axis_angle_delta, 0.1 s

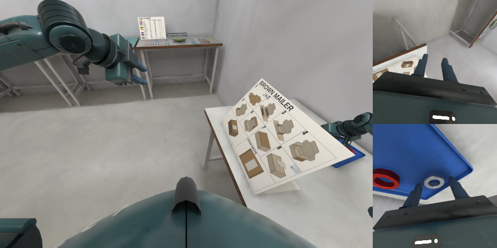R 513 -689 31, 41 -15 -90, 35 94 0, 67. L 522 147 349, 66 -30 -69, 73 4 68, 35. Base. Head 0 45. Camera 111 0 530, 71 0 -71, 0 -100 0

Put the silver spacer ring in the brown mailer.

right position: 0.0 0.0 -0.9; rotation: -0.96 0.22 0.17 0.2
left position: 0.0 0.0 0.0
base: 0.0 0.0 0.0
